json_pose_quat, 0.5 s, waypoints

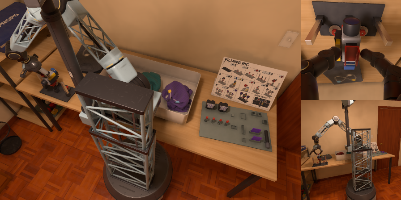R 123 715 229, 30 4 -95, 2 100 5, 37, tips 0 -31 176, 30 124 157, 0 29 178, -30 124 157. Base. Camera -507 -310 1181, 57 22 -79, 36 -93 0
{"arm": {"position": [0.123, 0.715, 0.229], "rotation": [0.150, 0.016, 0.988, 0.024], "gripper": 0.037, "thumb": [0.000, -0.031, 0.176], "index": [0.030, 0.124, 0.157], "middle": [0.000, 0.029, 0.178], "ring": [-0.030, 0.124, 0.157]}, "base": [0.000, 0.000, 0.000]}

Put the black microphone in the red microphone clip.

{"arm": {"position": [0.152, 0.683, 0.278], "gripper": 0.075, "thumb": [0.000, -0.052, 0.176], "middle": [0.000, 0.049, 0.178]}}
